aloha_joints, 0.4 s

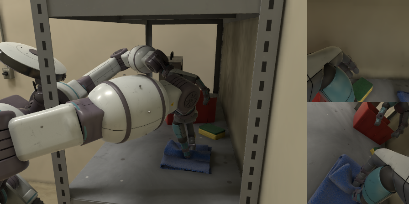R joints -29 134 74 99 126 -59 -43, 726 -101 41, 16 -3 -99, 5 100 -2, 3, tips 20 44 154, 29 69 155, 5 67 155. L joints -15 121 67 119 76 -51 95, 735 151 137, 25 -53 -81, -96 -26 -13, 84, tips 21 -6 153, 30 -110 155, 6 -111 155. Torso joints 370. Camera 752 -858 431, -17 94 -28, 98 18 -1
[-0.264, 2.112, 1.168, 2.080, 1.320, -0.892, 1.659, 0.71, 0.021, -0.006, 0.153, 0.030, -0.110, 0.155, 0.006, -0.111, 0.155, -0.514, 2.338, 1.293, 1.735, 2.207, -1.025, -0.759, 0.03, 0.020, 0.044, 0.154, 0.029, 0.069, 0.155, 0.005, 0.067, 0.155, 0.370]

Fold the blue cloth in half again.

[-0.263, 2.112, 1.168, 2.080, 1.320, -0.892, 1.659, 0.71, 0.021, -0.006, 0.153, 0.030, -0.110, 0.155, 0.006, -0.111, 0.155, -0.494, 2.350, 1.282, 1.724, 2.198, -1.060, -0.753, 0.38, 0.021, 0.025, 0.153, 0.030, 0.090, 0.154, 0.006, 0.090, 0.154, 0.370]
